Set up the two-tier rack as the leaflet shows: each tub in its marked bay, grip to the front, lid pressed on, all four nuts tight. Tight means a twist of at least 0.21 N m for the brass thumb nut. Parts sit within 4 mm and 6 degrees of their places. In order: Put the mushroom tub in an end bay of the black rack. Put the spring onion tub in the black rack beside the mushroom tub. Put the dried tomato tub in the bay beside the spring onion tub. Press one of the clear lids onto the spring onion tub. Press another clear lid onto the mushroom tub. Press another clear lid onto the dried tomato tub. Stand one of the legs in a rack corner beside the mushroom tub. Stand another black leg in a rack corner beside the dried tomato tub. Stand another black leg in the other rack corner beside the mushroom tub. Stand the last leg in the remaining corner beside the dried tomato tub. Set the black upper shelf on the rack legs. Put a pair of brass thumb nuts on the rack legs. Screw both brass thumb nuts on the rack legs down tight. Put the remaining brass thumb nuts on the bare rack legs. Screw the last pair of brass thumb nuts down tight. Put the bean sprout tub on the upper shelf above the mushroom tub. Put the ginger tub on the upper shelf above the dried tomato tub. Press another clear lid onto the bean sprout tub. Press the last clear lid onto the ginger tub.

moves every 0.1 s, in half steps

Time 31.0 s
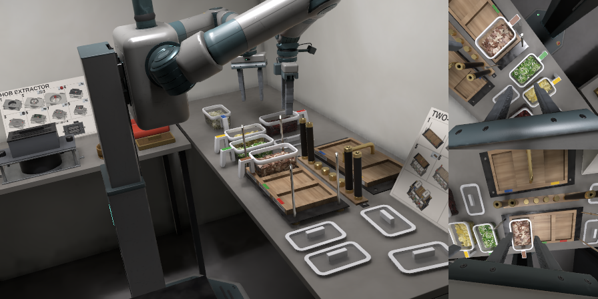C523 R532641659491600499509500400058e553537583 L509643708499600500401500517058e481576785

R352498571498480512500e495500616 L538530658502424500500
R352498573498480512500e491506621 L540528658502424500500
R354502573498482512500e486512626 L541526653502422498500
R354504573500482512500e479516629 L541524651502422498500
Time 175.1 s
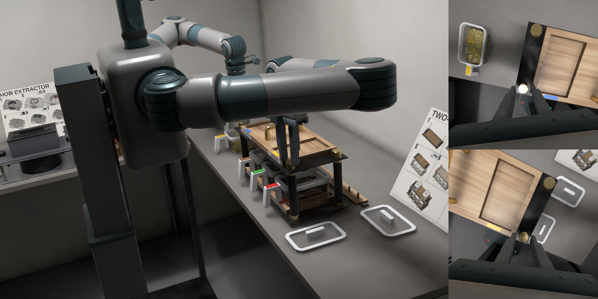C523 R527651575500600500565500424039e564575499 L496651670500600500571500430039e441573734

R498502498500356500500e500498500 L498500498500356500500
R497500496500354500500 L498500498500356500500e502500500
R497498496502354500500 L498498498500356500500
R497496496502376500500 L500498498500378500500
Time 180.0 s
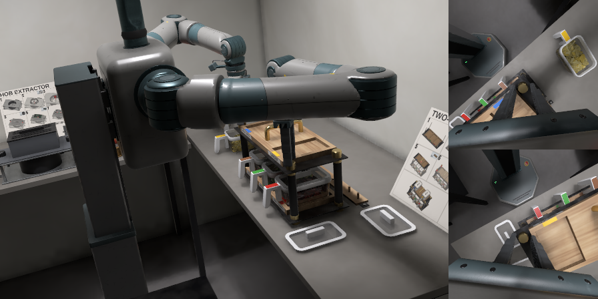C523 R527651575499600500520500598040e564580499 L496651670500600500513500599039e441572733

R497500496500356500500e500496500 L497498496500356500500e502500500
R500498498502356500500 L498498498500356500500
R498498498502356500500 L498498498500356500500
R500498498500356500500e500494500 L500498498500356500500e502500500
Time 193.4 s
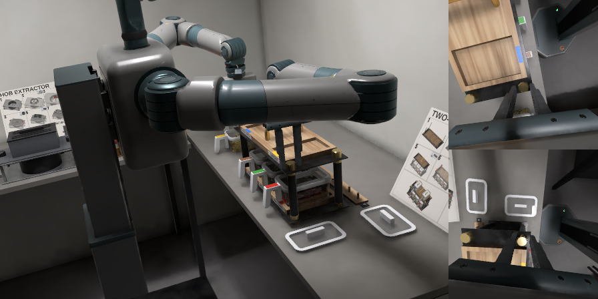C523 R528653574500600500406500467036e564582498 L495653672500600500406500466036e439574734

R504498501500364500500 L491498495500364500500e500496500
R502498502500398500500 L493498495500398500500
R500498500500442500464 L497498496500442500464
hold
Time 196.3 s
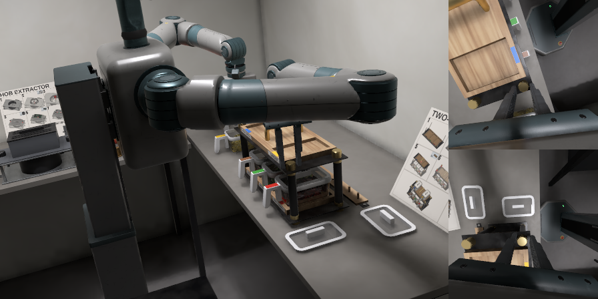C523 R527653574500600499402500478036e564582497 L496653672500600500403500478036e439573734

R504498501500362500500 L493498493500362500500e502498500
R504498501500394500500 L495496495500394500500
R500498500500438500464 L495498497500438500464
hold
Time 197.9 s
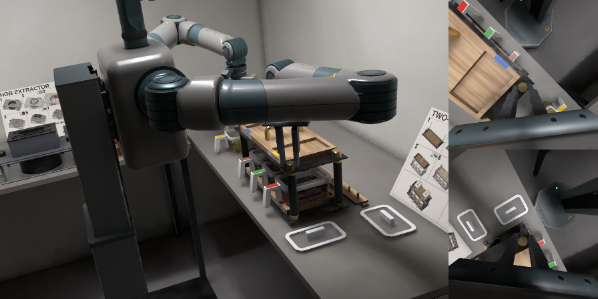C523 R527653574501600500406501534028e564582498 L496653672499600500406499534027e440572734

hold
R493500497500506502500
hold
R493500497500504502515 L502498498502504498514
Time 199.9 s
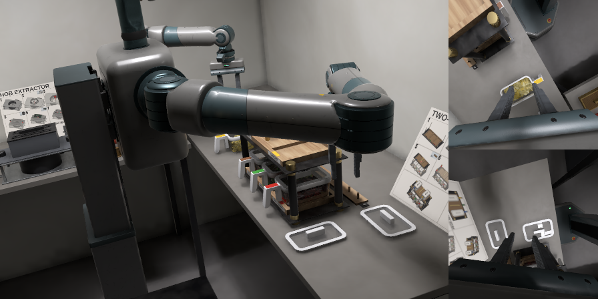C523 R563653544499600500400499504048e551581461 L487650721500600499400500506054e404577735

R598580419500472498500 L470532651502470500500
R584594432500476498505 L471532655504470499503
R561592452500484498500e490532489 L469532655504472499500
R538578472500490498497 L467532655504472499500
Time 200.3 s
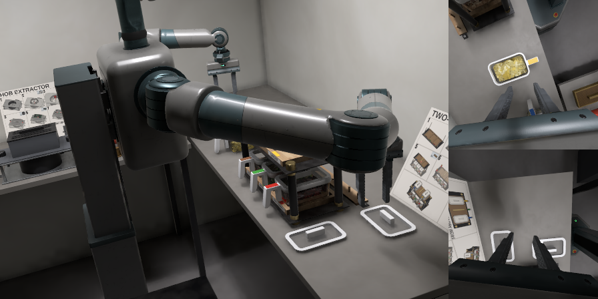C523 R575667534499600500400499492053e547587455 L483655744500600499400500491057e398579734

R518550487 L468538653502472500500
L470546651502472502500e532500507
L472562638504474501500e546500509
R500500500500500498500 L474574624504476501504e554504509
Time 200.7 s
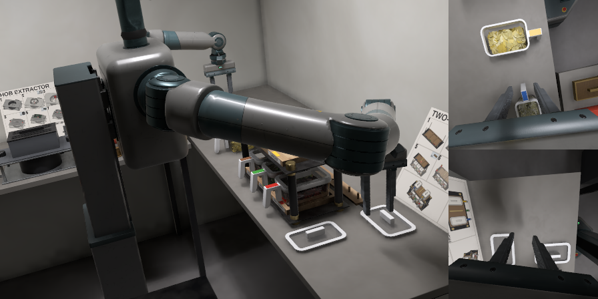C523 R578673532500600500401500489050e546589455 L477664772499600498404499473058e402579734

L480578590504482499500e550512508
L489570557504490499497e541510505
L498546525e527508502
R497498496
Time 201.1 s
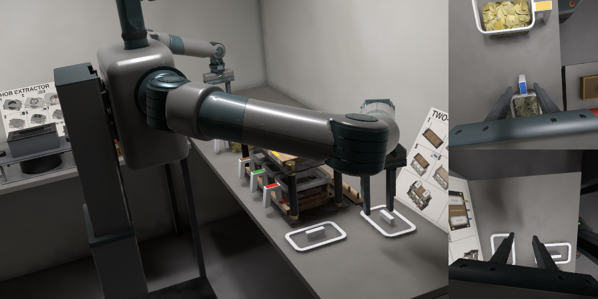C523 R578673533500600499401500489050e547589455 L475675782500600499405499467058e409581735

L500506500
hold
hold
hold
hold
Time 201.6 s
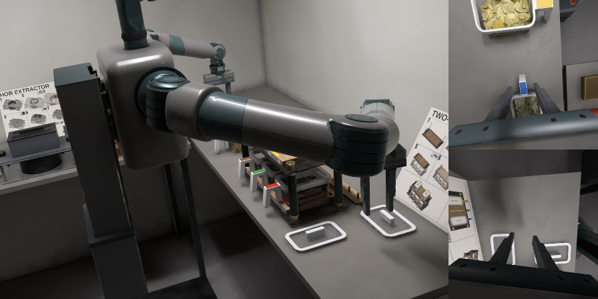C523 R578673533500600499401500489050e547589455 L475676782500600500405500468058e409581735

L499496496
L499496496
hold
hold
L501518496
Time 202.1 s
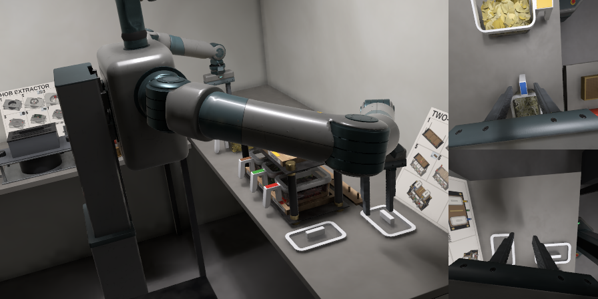C523 R578673533500600499401500489050e547589455 L475676782500600500405500468058e409581735

L503544493
L502572489
L500588490
L501586492502500498500
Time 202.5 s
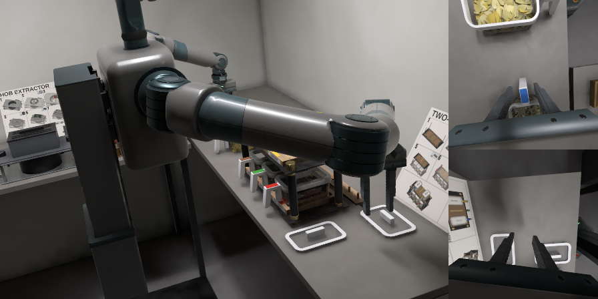C523 R578673533500600499401500489050e547589455 L476688781499600500405499468058e413584735

L499572494
L499542496
L499518496
hold
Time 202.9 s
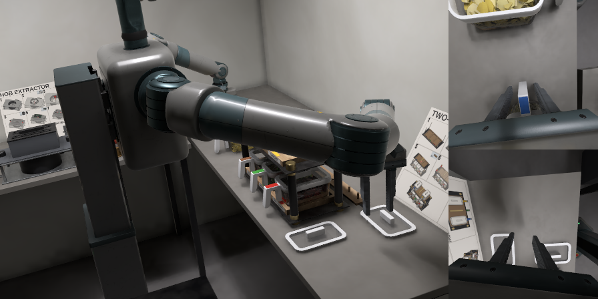C523 R578673533500600499401500489050e546589455 L476696780500600500405500467058e416587735

L498498498500500500460
L498496498500500500460
L498496498500500500460
L500496498500500500490
L500496498500500500490
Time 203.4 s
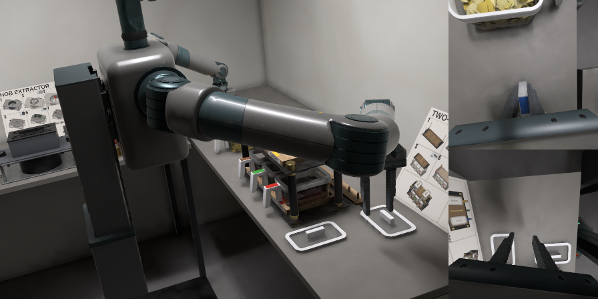C523 R578673533500600499401500489050e546589455 L476696781500600500405500467022e416587735

L500496498500500500490
hold
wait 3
L497472496
L498444490500504500500
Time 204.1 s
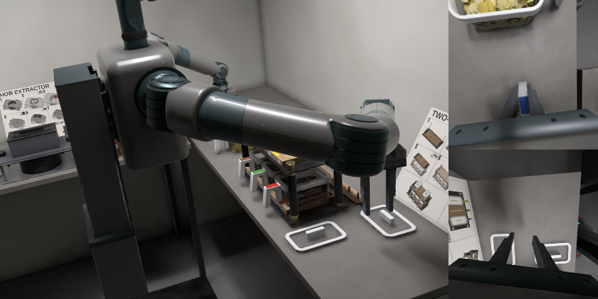C523 R578673533500600499401500489050e546589455 L476696780500600499405500468022e416587735

L503408467502512500500
L510384436502524500500
L517380406502536500500
L522388385500546500500
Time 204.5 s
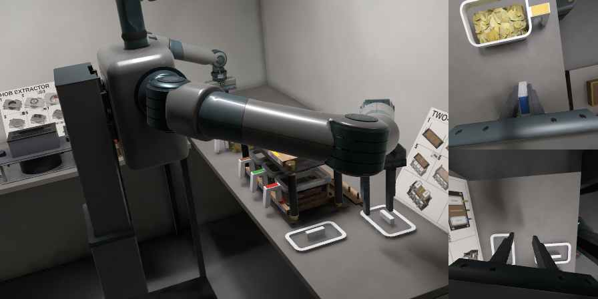C523 R578673533500600499401500489050e546589455 L477679772501600501402501478022e405582735

L526402372500554502500
L527410366500558502500
L530418361500560502500
L531424357498560500500e506486501
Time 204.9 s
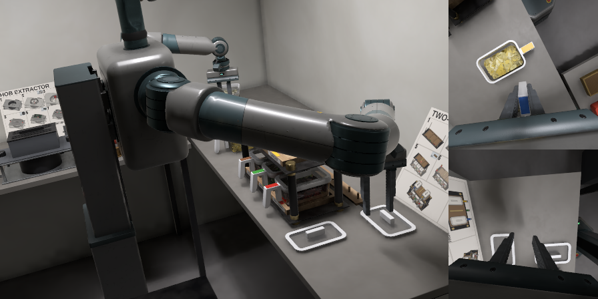C523 R578673533500600499401500489050e547589455 L482664750501600501401500511022e399580734

L531428355498562500500e521484503
Re502498502 L531430353498562500500e531482505
L529432353500562500500e541484505
L529434353500562500500e554482507
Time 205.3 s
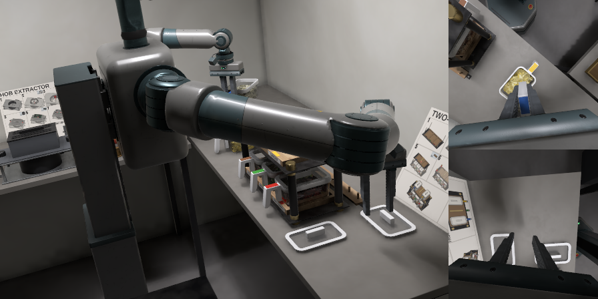C523 R578673533500600500401500489050e547589455 L487652726501600500411500545022e402577734

L529434353500562500500e566476507
L529434355500562500500e578470507
L533432355500562500500e594462505
L533436353498562500500e608460501
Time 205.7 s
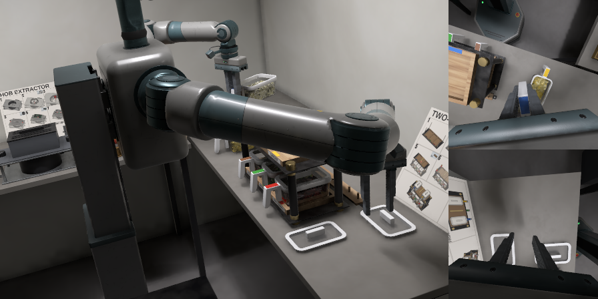C523 R578673533500600500401500489050e547588455 L492641702501600501433500574022e414573735

L531448353498560500500e617460495
L528466360500558500500e618460491
L521496391500544500500
L512522427500530500500
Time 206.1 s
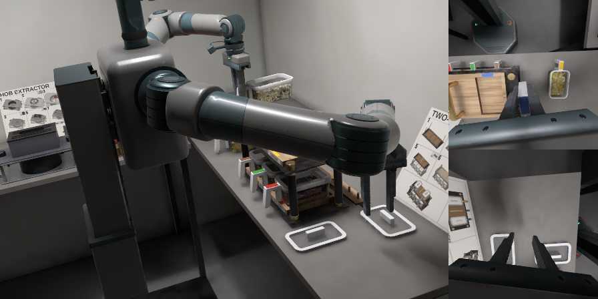C523 R578673532500600500401500489050e547589455 L497635679500600501461499592022e432566734

L504526461
hold
hold
L498500498
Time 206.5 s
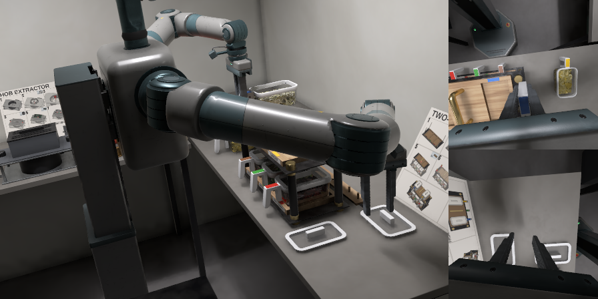C523 R578673533500600500401500489050e547589455 L498639675499600500467500594022e437567734

hold
L500498498
hold
hold
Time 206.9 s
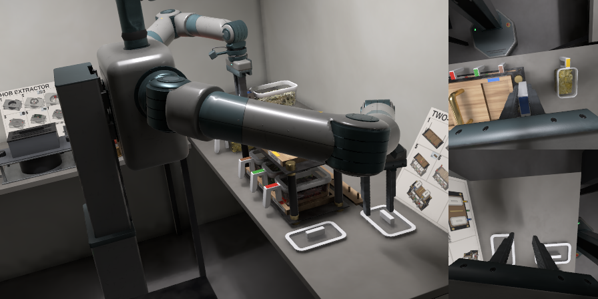C523 R578673532500600500401500489050e547589455 L498639675499600500467500594022e437567734

hold
L498496500501500496500
B499499500
B495492500
B488480500
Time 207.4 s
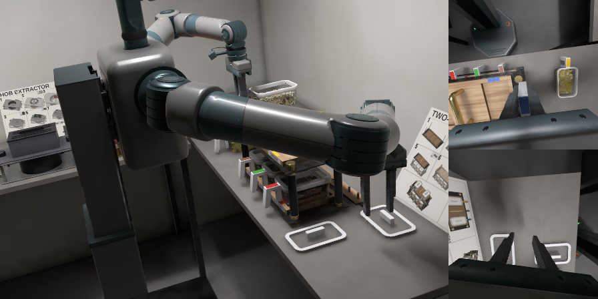C523 R578673532500600499401500490050e546589454 L498639674500600500467500594022e436567732

B480467500
B474458499
B472456499
L499496494 B474460499
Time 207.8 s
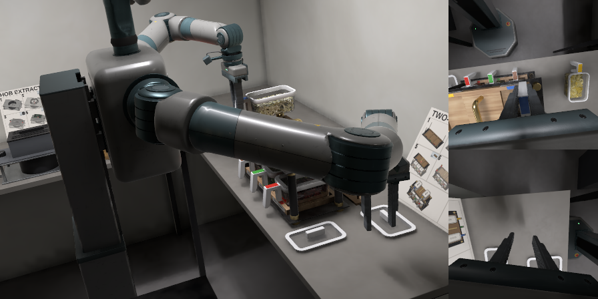C523 R573673512500600500401500490050e541589435 L494638654501600500467500594022e433567714

B481469499
B490483500
hold
L500502512498500498500
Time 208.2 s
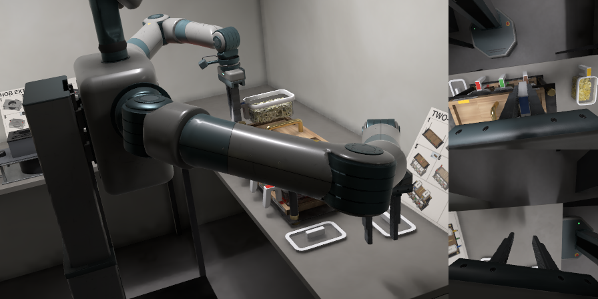C523 R571673502500600500401500490050e540589426 L492639644500600501467499594022e430567704

hold
hold
hold
hold
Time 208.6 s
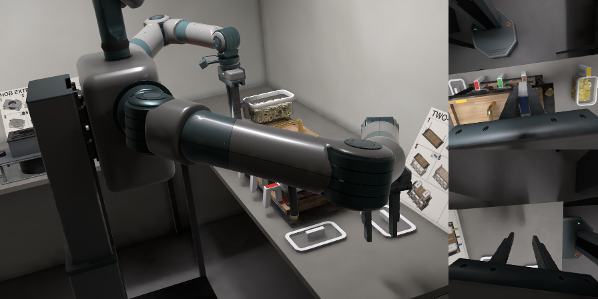C523 R571673503500600499401500490050e539589426 L491639646501600500467501594022e430567705

hold
hold
hold
hold
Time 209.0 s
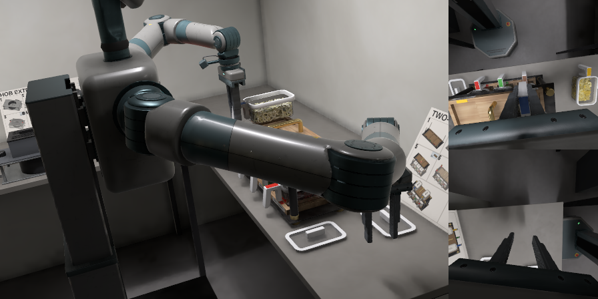C523 R571673503500600500401500490050e540589426 L492639646500600500467500594022e430567705

hold
hold
L496510501
L492522503
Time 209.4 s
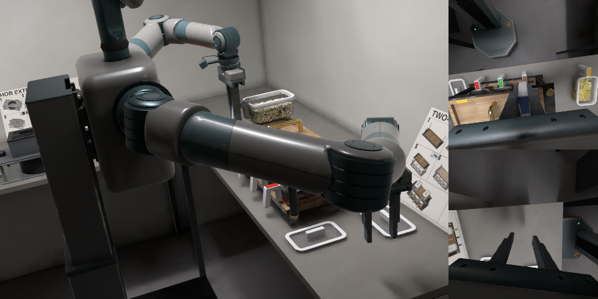C523 R571673503500600500401500490050e540589426 L492639646500600500467500594022e430567705

L492522503
L494510501502500498500
hold
hold
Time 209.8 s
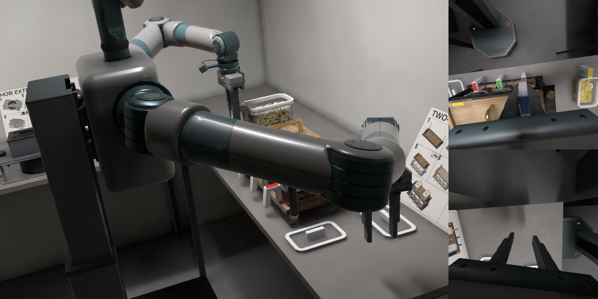C523 R571673503500600500401500490050e540589426 L491642646501600500467500594022e429569705

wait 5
L498498500
hold
hold
L498500500
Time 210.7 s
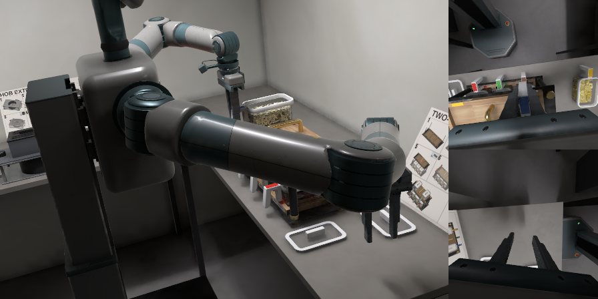C523 R571673503500600500401500490050e540589426 L491642646501600500467500594022e429569705

L500502500
L500510500
L500518498
L498522498
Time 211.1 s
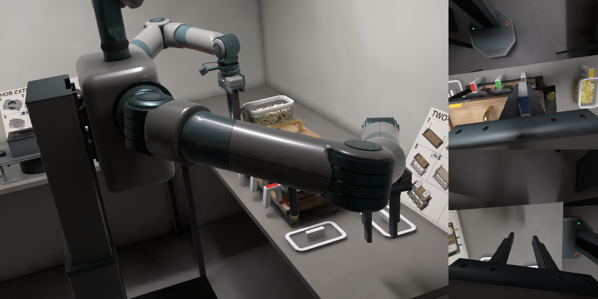C523 R571673503500600500401500490050e540589426 L491645646500600500467500594022e429570705

L498524498
L498520500
L498516500
L498508500
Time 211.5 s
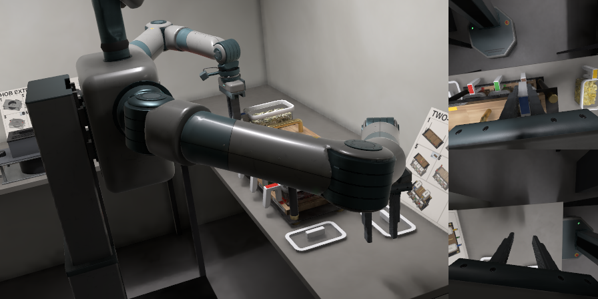C523 R571673503500600500401500490050e540589426 L491648646500600500467500594022e430572705

hold
hold
hold
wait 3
L498500498500500502536
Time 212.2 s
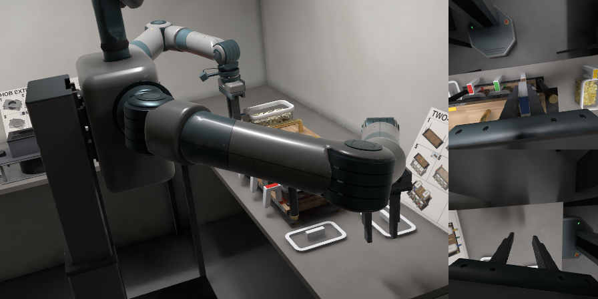C523 R571673503500600500401500490050e540589426 L491649646501600500467500594022e430572705

hold
hold
hold
L498486500
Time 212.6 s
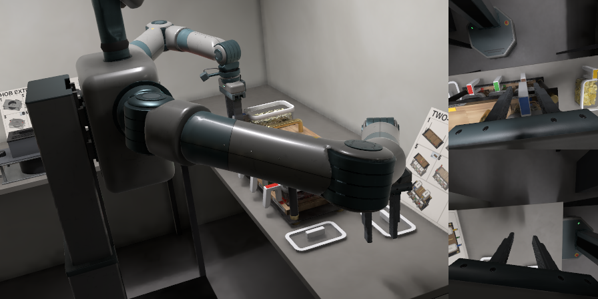C523 R571673503500600500401500490050e540589426 L491649646500600501467499594058e430572705

L496462501
L494426503
L492390503500498500500e488456498
L490378514500486500500e477448498
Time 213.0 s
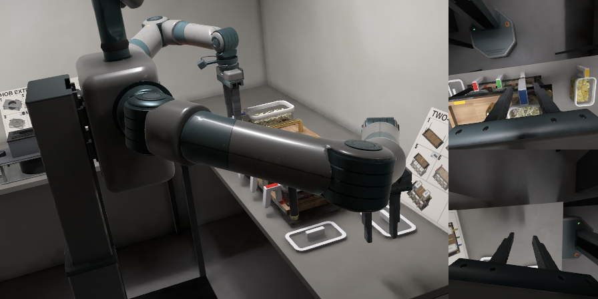C523 R571673503500600500401500490050e540589426 L490636647500600501466500594058e428568705

L487390531500464500500
L482424552500440500500
L479460570500420500500
L475494581500408502500
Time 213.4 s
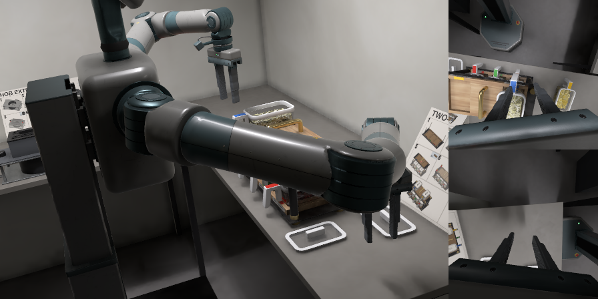C523 R571673503500600500401500490050e540589426 L488624656501600500435500576058e420564705

L473514585500404502500
L473528583500402502500
L473534583500402500500
L473540583500402500500
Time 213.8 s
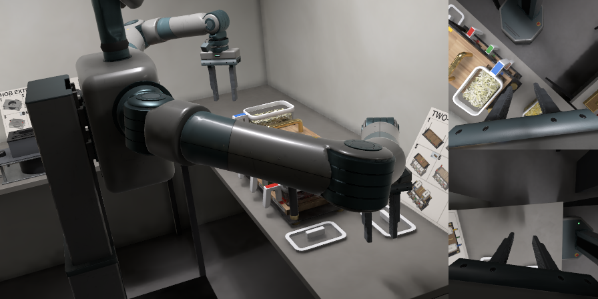C523 R571673503500600500401500490050e540589426 L484628669500600500406500535058e408569706

L473544583502402500500
L473544585502402500500
L473542585502402500500
L475540585502402500500
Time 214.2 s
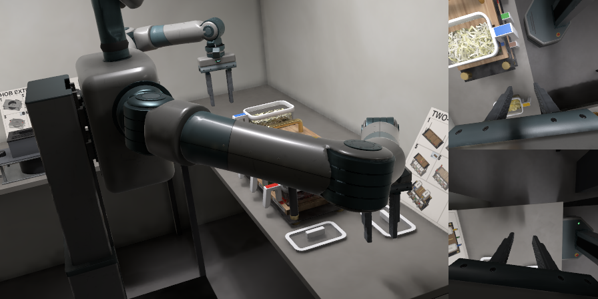C523 R571673503500600500401500490050e540589426 L479637685500600499404499471058e398574706

L476540587502402500500
L474540587500402500500
L474540587500402500500
L471544586502402500500
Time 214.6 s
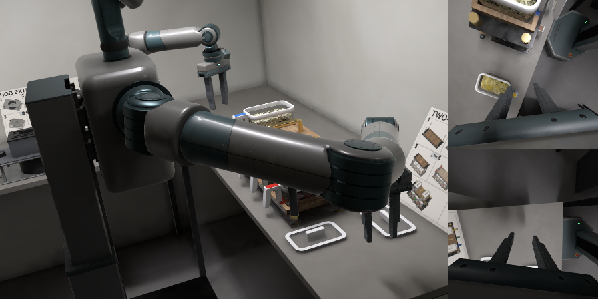C523 R571673503500600500401500490050e540589426 L475644701500600499437499423058e391577704

L471546586502402500500
L469554584502402500500
L471566584502402500500
L473586581502406500500
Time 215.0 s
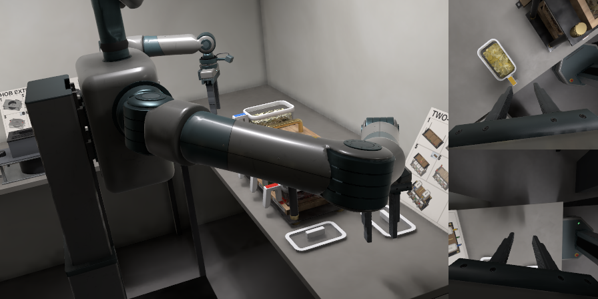C523 R571673503500600500401500490050e540589426 L471652713500600499483499402058e386579703

L476608577502414500500
L481614558502434500500
L489602534502458500500
L494572515
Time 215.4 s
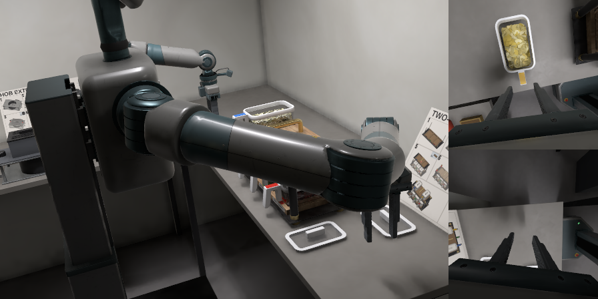C523 R571673503500600499401500490050e540589426 L468673725500600499527499404058e388581704

L498538502
hold
hold
L500496498500500500500
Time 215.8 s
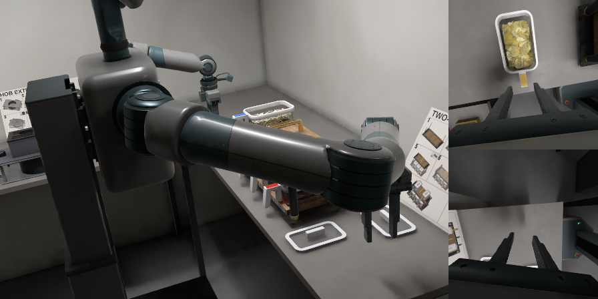C523 R571673503500600500401500490050e540589426 L468676725500600500528500404058e389581704

hold
hold
hold
L498498498
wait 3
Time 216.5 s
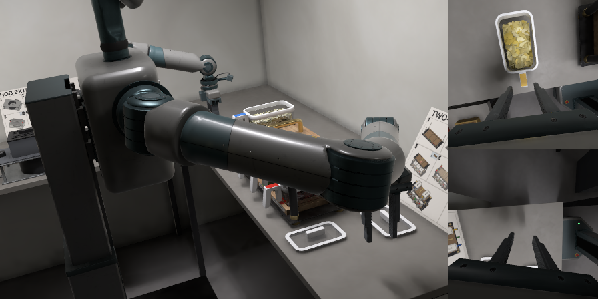C523 R571673503500600500401500490050e540589426 L468676725500600500528499404058e390581704

L499518494
L501542494500498500500
L501570492
L499584496
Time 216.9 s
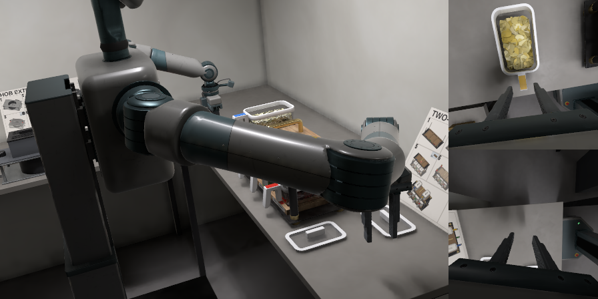C523 R571673503500600500401500490050e540589426 L468684725500600499529499404058e392582705

L497584496
L498570498502500500500
L497544496
hold
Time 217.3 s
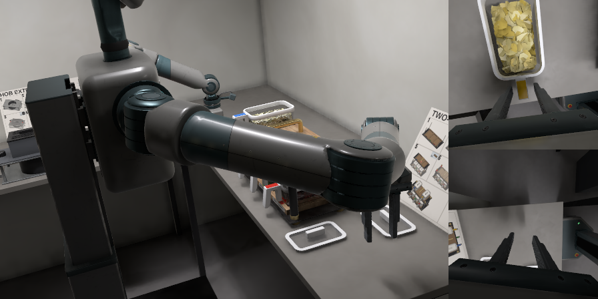C523 R571673503500600499401500490050e540589426 L468695725500600500529500404058e397585705

hold
L500498498500500498460
L500498498500500500460
L500498498500500500460
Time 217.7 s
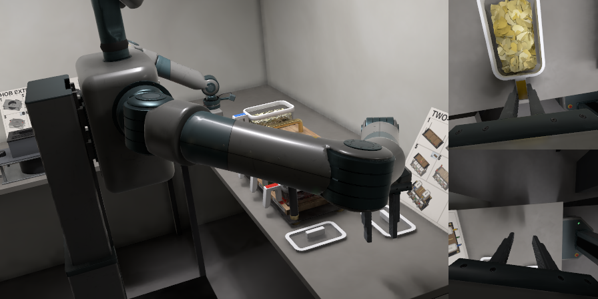C523 R571673503500600500401500490050e540589426 L468696725500600500529500404022e397585705

L500498498500500500478
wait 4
L500496498
hold
L502496498
hold
hold
hold
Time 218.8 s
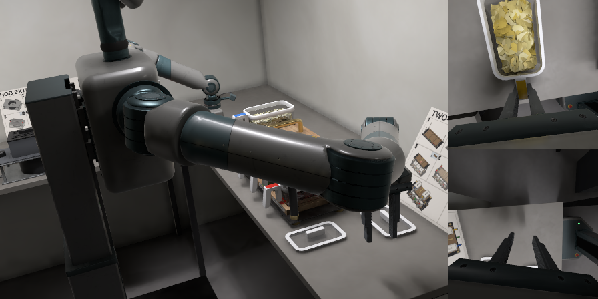C523 R571673503500600499401500490050e540589426 L468696725500600500529500404022e397585705

L499472496
L499440496
L503398493
L502366488
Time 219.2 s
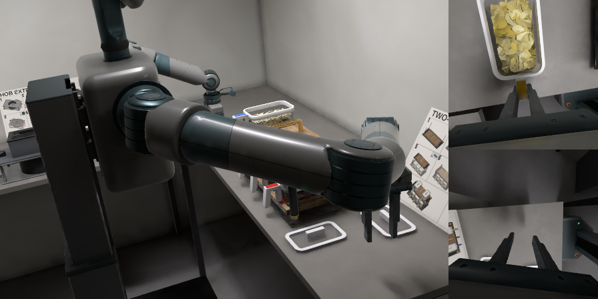C523 R571673503500600499401500490050e540589426 L468688724499600499529500404022e394584705

L504346477
L507338468
L511336454
L516340439
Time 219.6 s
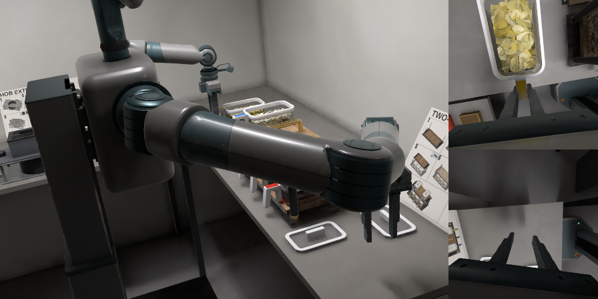C523 R571673503500600499401500490050e540589426 L470662720500600500529500404022e387580704

L523350419
L529360402
L534376387500498498500
L537390376
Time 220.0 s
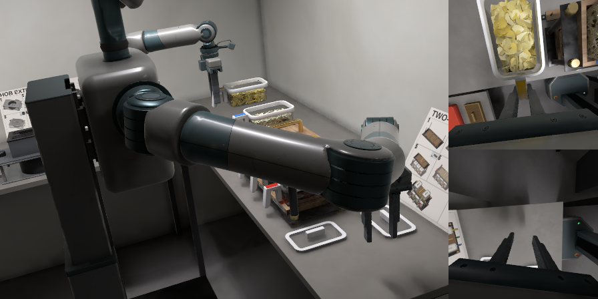C523 R571673503500600499401500490050e540589426 L474639705500600500529500404022e389578704

Re502500502 L540410362e567474511
L544426349e583470513
L547442340e597464510
L548454338e612460506
